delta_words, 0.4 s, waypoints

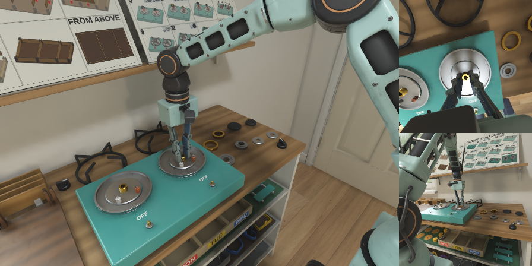R -64 424 557, 0 100 0, 77 0 64, 20. Base. Camera 1291, -1 53 85, 100 2 0

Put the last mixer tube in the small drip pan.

R down 1 tipnear 1 open 11 B500500500
